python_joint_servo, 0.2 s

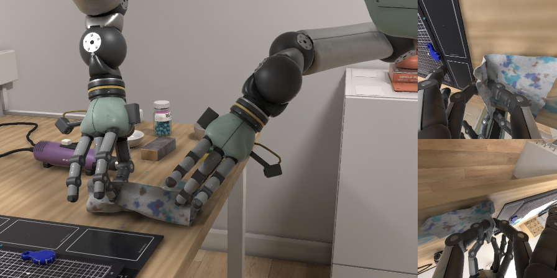R joints 49 -2 -95 98 -35 -40 12, 278 308 40, 7 69 -72, -79 48 38, 0, tips 0 -4 141, 23 103 129, 0 12 148, -23 103 129. L joints 95 56 -126 105 -80 7 -95, 347 397 43, -41 12 -90, 56 -75 -36, 0, tips 0 8 145, 23 -77 145, 0 -7 148, -23 -78 145. Torso joints 711. Camera -371 639 366, 82 -48 -31, -50 -86 -1
right.servo_j([0.856, -0.030, -1.660, 1.715, -0.605, -0.703, 0.204])
right.gripper.move(0.000)
right.move_thumb(0.000, -0.004, 0.141)
right.move_index(0.023, 0.103, 0.129)
right.move_middle(0.000, 0.012, 0.148)
right.move_ring(-0.023, 0.103, 0.129)
left.servo_j([1.658, 0.976, -2.198, 1.826, -1.404, 0.130, -1.651])
left.gripper.move(0.000)
left.move_thumb(0.000, 0.008, 0.145)
left.move_index(0.023, -0.077, 0.145)
left.move_middle(0.000, -0.007, 0.148)
left.move_ring(-0.023, -0.078, 0.145)
torso.move(0.711)

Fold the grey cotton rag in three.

right.servo_j([0.848, -0.002, -1.639, 1.715, -0.601, -0.641, 0.208])
right.move_thumb(0.000, 0.001, 0.139)
right.move_middle(0.000, 0.006, 0.145)
left.servo_j([1.688, 0.896, -2.262, 1.799, -1.402, 0.175, -1.633])
left.move_thumb(0.000, -0.016, 0.131)
left.move_index(0.023, -0.078, 0.145)
left.move_middle(0.000, 0.028, 0.124)
left.move_ring(-0.023, -0.079, 0.145)
torso.move(0.706)
